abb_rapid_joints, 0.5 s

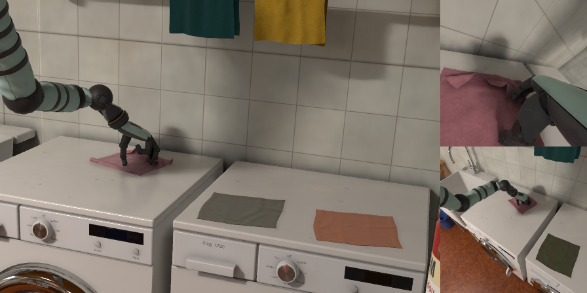R joints -1 25 62 50 -49 5, 573 -139 16, 3 -3 -100, 61 -79 4, 64, tips 15 5 124, 24 84 126, 5 84 125, -11 40 66, -27 38 60. Torso joints 485. Base. Camera -1183 -929 621, 92 28 -28, 30 -95 5
MoveAbsJ [-0.8,24.8,61.6,49.6,-48.6,4.6], vmax, fine, tool0;
g_MoveTo 63.6;
Set_thumb [14.8,5.1,123.9];
Set_index [23.8,83.7,125.7];
Set_middle [5.0,83.7,125.3];
Set_ring [-11.3,40.2,66.3];
Set_little [-27.0,37.6,59.9];
Set_torso [485.2];
Set_base [0.0,0.0,0.0];

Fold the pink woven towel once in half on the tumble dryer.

MoveAbsJ [0.1,25.6,60.3,48.3,-48.2,5.2], vmax, fine, tool0;
g_MoveTo 74.4;
Set_thumb [15.7,0.2,123.9];
Set_index [24.2,89.5,125.7];
Set_middle [5.0,89.9,125.2];
Set_ring [-11.3,39.5,66.4];
Set_little [-27.0,37.5,60.2];
Set_base [0.1,-0.1,0.0];
